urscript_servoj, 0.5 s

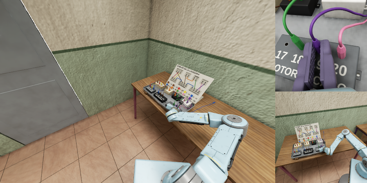R joints 56 85 67 125 51 -115 152, 607 -142 83, 80 -50 -34, -53 -85 0, 9. Torso joints 584. Base. Camera 25 190 741, 76 5 -65, 6 -100 0
servoj([0.9727, 1.4888, 1.1635, 2.1870, 0.8856, -1.9997, 2.6596])
rq_move(223)
set_torso([0.584])
set_base([0.000, 0.000, 0.0000])

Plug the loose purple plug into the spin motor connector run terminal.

servoj([0.9712, 1.4920, 1.1623, 2.1850, 0.8838, -1.9994, 2.6624])
rq_move(169)
set_base([0.000, 0.000, 0.0003])
